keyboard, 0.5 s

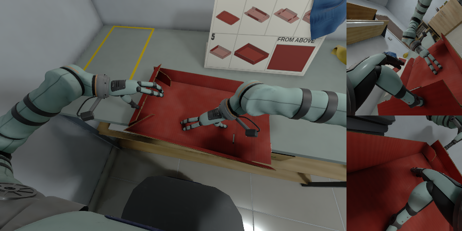R 94 462 185, 0 100 1, -100 0 2, 81, tips 11 -32 88, 23 117 86, -4 124 89. L -96 343 235, 50 86 7, -85 51 -12, 81, tips 15 10 102, 18 -90 104, 3 -89 106. Base. Head 12 48. Camera 1237, -5 89 46, 100 5 0

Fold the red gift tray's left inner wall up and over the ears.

R> x1 L> d7 f7 w9 thumb -1 0 0
